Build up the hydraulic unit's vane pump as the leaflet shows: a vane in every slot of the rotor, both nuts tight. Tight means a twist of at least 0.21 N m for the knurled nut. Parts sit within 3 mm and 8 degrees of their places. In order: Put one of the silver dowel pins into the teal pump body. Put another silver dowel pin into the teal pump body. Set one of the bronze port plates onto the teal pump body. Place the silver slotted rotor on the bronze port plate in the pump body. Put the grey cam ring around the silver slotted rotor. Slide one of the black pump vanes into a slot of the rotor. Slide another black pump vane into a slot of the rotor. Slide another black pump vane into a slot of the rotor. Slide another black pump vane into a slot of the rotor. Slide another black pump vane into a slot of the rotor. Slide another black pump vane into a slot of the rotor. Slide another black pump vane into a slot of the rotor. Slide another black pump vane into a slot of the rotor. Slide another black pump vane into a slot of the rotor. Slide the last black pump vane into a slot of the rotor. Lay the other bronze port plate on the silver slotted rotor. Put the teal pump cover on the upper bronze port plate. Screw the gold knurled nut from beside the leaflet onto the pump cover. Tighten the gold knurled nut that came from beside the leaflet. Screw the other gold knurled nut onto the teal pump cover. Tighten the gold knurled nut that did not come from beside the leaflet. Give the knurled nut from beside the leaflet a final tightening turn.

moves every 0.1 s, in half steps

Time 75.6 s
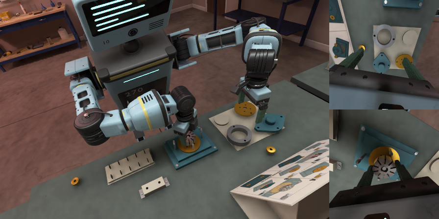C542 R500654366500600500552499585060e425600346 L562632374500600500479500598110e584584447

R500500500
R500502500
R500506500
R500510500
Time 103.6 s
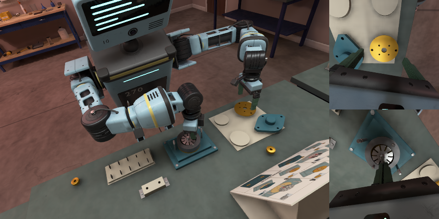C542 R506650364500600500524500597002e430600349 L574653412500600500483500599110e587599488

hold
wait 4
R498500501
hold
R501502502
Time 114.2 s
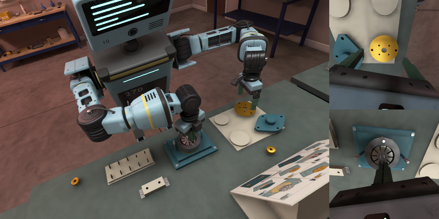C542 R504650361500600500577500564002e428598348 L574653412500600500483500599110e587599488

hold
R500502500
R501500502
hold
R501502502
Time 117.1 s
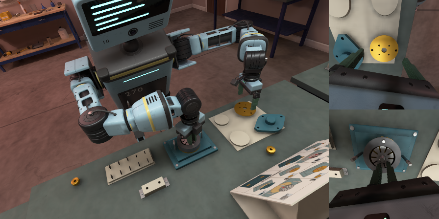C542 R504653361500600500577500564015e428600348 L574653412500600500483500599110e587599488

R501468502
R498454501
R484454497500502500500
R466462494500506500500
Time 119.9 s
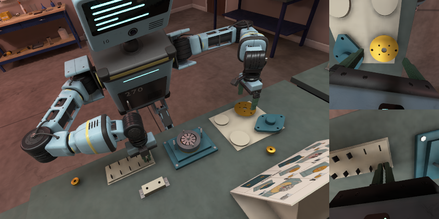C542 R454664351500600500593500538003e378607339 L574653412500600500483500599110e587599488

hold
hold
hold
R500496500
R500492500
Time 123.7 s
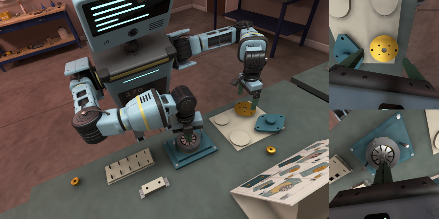C542 R500649360500600500600500508002e424598346 L574653412500600500483500599110e587600488

R500504500
R500506500
hold
hold
R503504501
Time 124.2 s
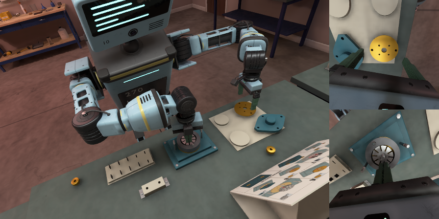C542 R500650360500600500600500508002e424598346 L574653412500600500483500599110e587600488

hold
hold
R499502498
hold
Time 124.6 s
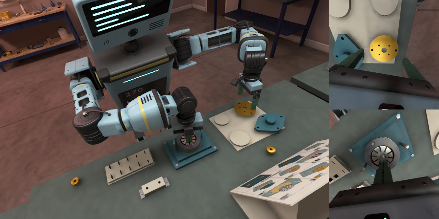C542 R501651360500600500600500508002e424598346 L574653412500600500483500599110e587600488

hold
hold
R500504500
R500506500
R500508500
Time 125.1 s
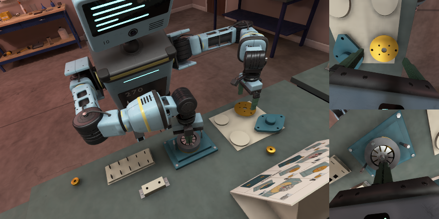C542 R501651360500600500600500508002e424599346 L574653412500600500483500599110e587600488

R500508500
R498508501
R500508500500500500514
R500504500500500500512
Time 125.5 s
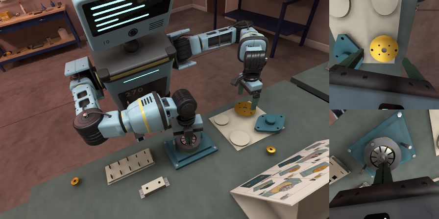C542 R500653360500600500600500508007e424600346 L574653412500600500483500599110e587600488

hold
hold
R500500500
hold
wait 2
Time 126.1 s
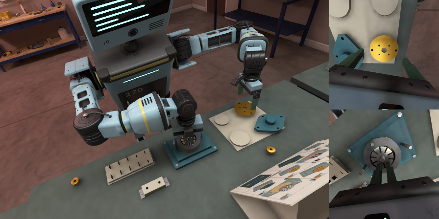C542 R500653360500600500600500508014e424600346 L574653412500600500483500599110e587600488

R500494500500500500504
R500486500
R500468500500500500497
R497456499
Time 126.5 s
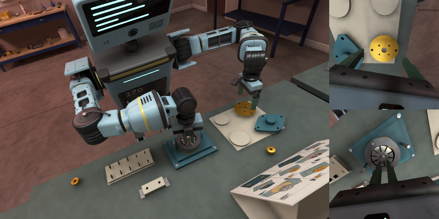C542 R500650360500600500600499508015e424598346 L574653412500600500483500599110e587600488

R486454497500498500500
R472462493500494500500e473472491
R447480490501490502500
R428492484500488500500
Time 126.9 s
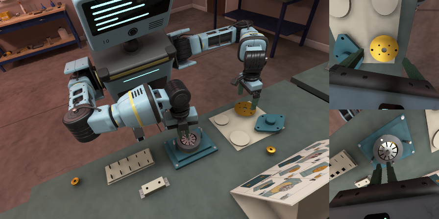C542 R494642359500600500599500512015e418593344 L574653412500600500483500599110e587599488

R415502483500486500500
R412502482500484500500
R411508480501484502500
R416516480501486502500
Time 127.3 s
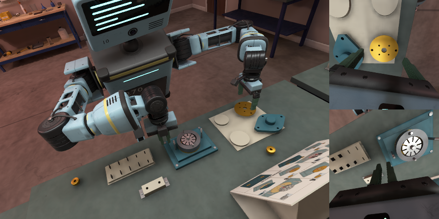C542 R478642355501600500598499522015e400594339 L574653412500600500483500599110e587599488

R416524480501488502500
R416530482500488500500
R418534481500488500500
R418536481501490502500
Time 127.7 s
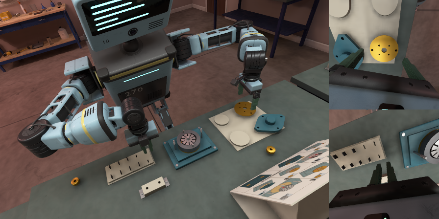C542 R457649351501600500595499532015e381599338 L574653412500600500483500599110e587599488

R430536484501490502500e427514510
R446536488500492500500e444512510
R469538492e469516507
R489538498
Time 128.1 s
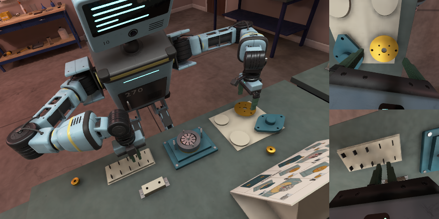C542 R445657348501600500593499537015e368603340 L574653412500600500483500599110e587600488

R498534501
R498532501501500502500
R500522500
R502514499
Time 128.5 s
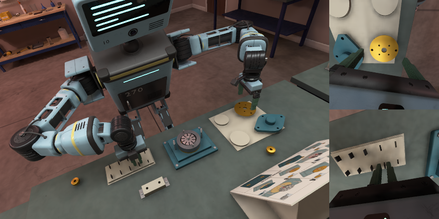C542 R445663348500600500593500538015e368606341 L574653412500600500483500599110e587600488

hold
R500502500
hold
hold
R500500500500500500494
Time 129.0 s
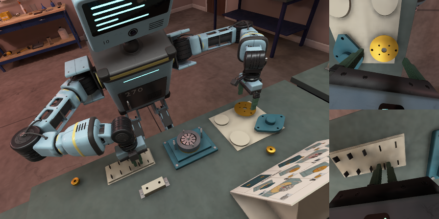C542 R445664348500600500593500537015e368606341 L574653412500600500483500599110e587600488

hold
R502500499
hold
hold
R500500500500500500492
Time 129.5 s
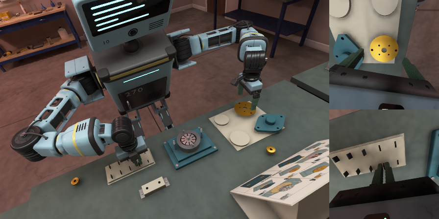C542 R445664348500600500593500537008e368606341 L574653412500600500483500599110e587600488

hold
hold
hold
R500496500
R500492500
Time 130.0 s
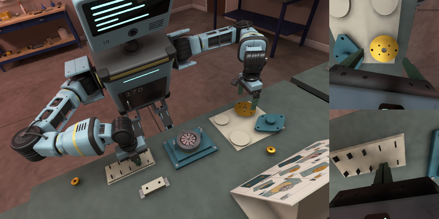C542 R445664348500600500593500537002e368606341 L574653412500600500483500599110e587600488

R500482500
R500470500
R503456501
R510446503500504500500
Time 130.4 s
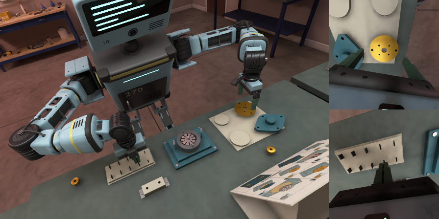C542 R445658348500600500593500537002e368603340 L574653412500600500483500599110e587600488

R524446506500512500500
R538456509500520500500
R552464513500526500500e557474492
R561470514500530500500e566474493
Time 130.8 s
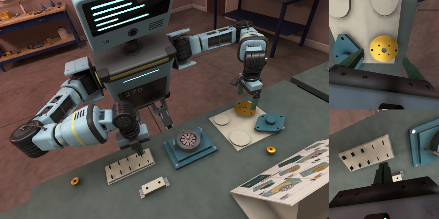C542 R453648350500600500597500524002e377598339 L574653412500600500483500599110e587599488

R563474515500532500500
R562476517500534500500
R562474517499534498500
R563476515499532498500
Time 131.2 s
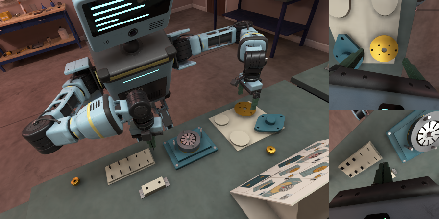C542 R467642353500600500600500499002e391594338 L574653412500600500483500599110e587600488

R563482515500532500500
R561488516500532500500
R563494515500532500500
R563498515499532498500
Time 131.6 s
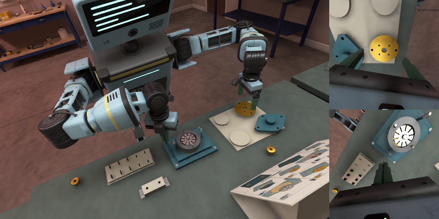C542 R479639356500600500598500478002e405592340 L574653412500600500483500599110e587600488

R563502515499532498500
R561504516499532498500
R554508514500528500500e552492519
R543514512500522500500
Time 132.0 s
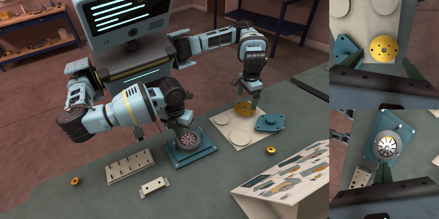C542 R492640359500600500590500455002e418591344 L574653412500600500483500599110e587599488

R526524507499514498500
R510534503499506498500
R502532499500502500500
R500530500
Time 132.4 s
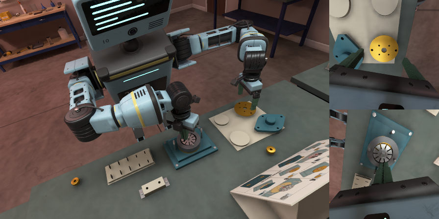C542 R497646361500600500585500447002e421593345 L574653412500600500483500599110e587599488

R500522500
R500512500
R500504500
hold
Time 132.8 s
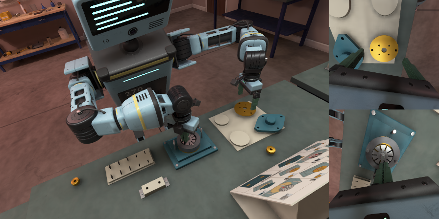C542 R497649361500600500585500448002e421595345 L574653412500600500483500599110e587599488

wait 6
R501502502
R501504504500502500500
R501506502
R500504500
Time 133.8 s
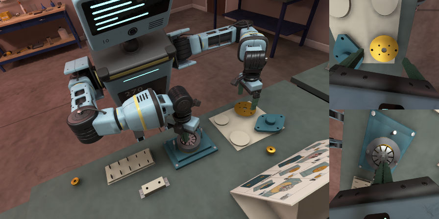C542 R497650361500600500585500447002e422595345 L574653412500600500483500599110e587599488

R500504500
hold
hold
R502504499
R500506500
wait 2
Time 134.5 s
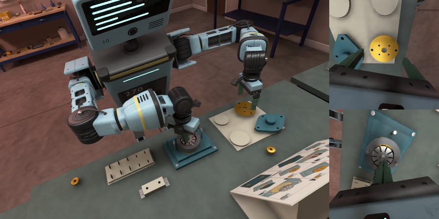C542 R497651361500600500585500447002e422596345 L574653412500600500483500599110e587599488

R500500500
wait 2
R500502500
R500506500
R500510500
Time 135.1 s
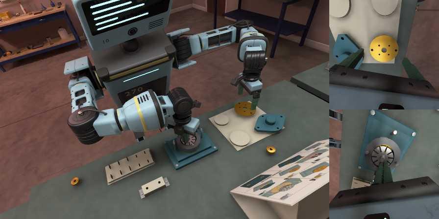C542 R497651361500600500585500447002e422596345 L574653412500600500483500599110e587599488

R500512500500500500515
R500508500500500500510
hold
R500500500
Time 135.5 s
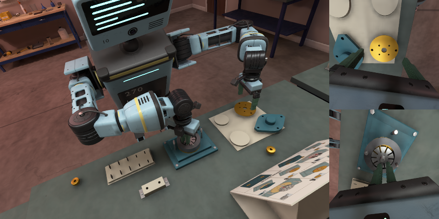C542 R497653361500600500585500447012e422597345 L574653412500600500483500599110e587599488

R500500500500500500503
hold
hold
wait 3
R500494500
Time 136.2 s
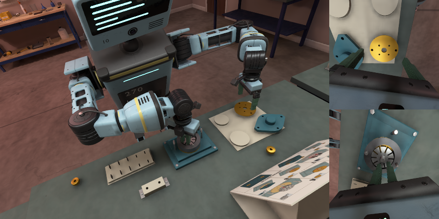C542 R497653361500600500585500447015e422597345 L574653412500600500483500599110e587599488

R500484500
R500466500
R495454498500498500500
R485456495500492500500
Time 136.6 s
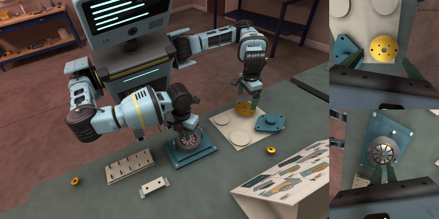C542 R496645361500600500585500448015e421594345 L574653412500600500483500599110e587599488

R471466492500486500500
R453482488500478500500 L500500500
R438494483500470500500
R433500480500466500500
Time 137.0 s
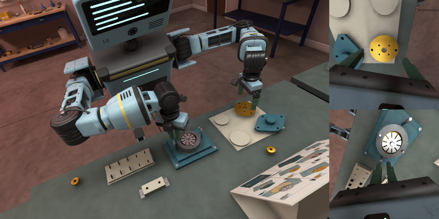C542 R486642358500600500594500465015e412592342 L574653412500600500483500599110e587599488

R431500481500466500500
R431502481501466502500
R431502481501466502500
R428508480501466502500
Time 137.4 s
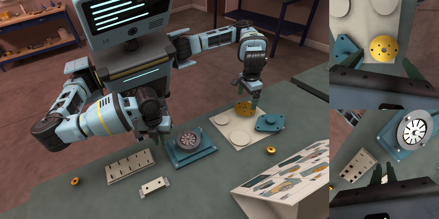C542 R470642354500600500600500490015e397594339 L574653412500600500483500599110e587599488

R425514477500466500500
R421522476500468500500
R417528478500468500500e412514505
R414532476501466502500e412514509
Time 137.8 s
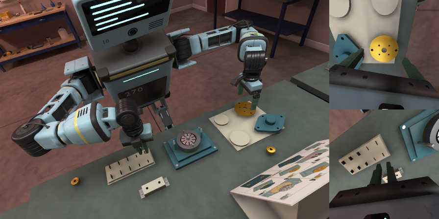C542 R453648349501600500599499515015e379597339 L574653412500600500483500599110e587599488

R416532476501466502500e414518515
R424534479500470500500e422518519
R438534483500474500500 Le499494498
R458538490501484502500
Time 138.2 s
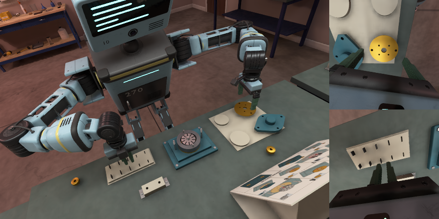C542 R438655344500600500593500536015e361601342 L574653412500600500483500599110e587600488

R481536494500492500500
R493542498
R499534498
R501524502
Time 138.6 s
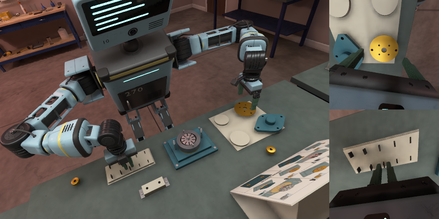C542 R436663344500600500593500538015e359604344 L574653412500600500483500599110e587599488

R500514500
hold
R500502500
hold
hold
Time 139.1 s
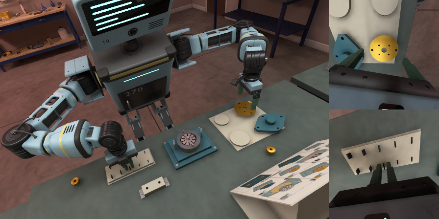C542 R436664344500600500593500538015e359605344 L574653412500600500483500599110e587599488

R500500500500500500494
R497500499500500500485
hold
R500500500
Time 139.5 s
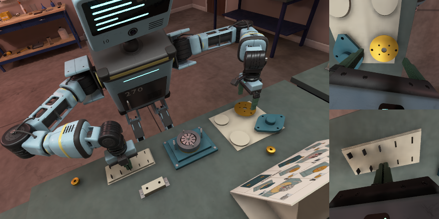C542 R436664344500600500593500538002e358605344 L574653412500600500483500599110e587599488

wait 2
R500498500
R500492500
R500482500
R500472500
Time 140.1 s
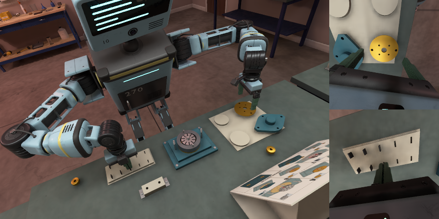C542 R436663344500600500593500538002e359604344 L574653412500600500483500599110e587599488

R500456500500502500500
R505446502500504500500
R515450505501512502500
R527460509501520502500
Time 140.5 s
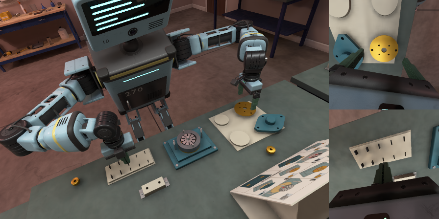C542 R437653344501600500594499535002e360600343 L574653412500600500483500599110e587599488

R535472513500526500500
R541482512500530500500
R544486514500532500500
R544484514500534500500
